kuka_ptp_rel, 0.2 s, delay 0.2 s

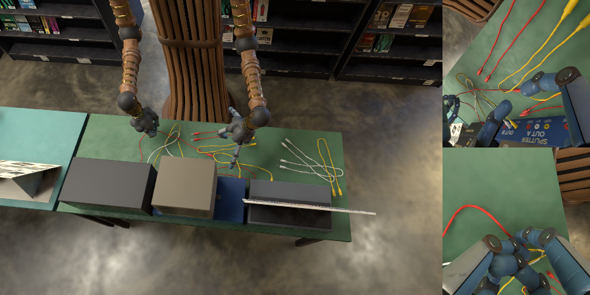R joints -36 -2 23 100 9 -99 -97, 501 -106 855, -5 13 -99, -36 92 14, 0, tips 0 15 156, 9 0 177, 0 -24 111, -10 0 176. L joints 73 11 -61 95 36 -108 -86, 532 292 910, -8 -43 -90, -15 90 -42, 26, tips 0 22 163, 146 0 158, 0 -23 163, -145 0 158. Torso joints 589. Base. Camera 1104 346 2061, -41 -7 -91, -11 99 -3

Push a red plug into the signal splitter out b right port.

R: PTP_REL {A1 1.60, A2 0.88, A3 1.34, A4 -0.82, A5 -0.43, A6 -0.39, A7 -2.97}
R: SET_thumb({thumb_x 0.0, thumb_y 0.3, thumb_z -1.5})
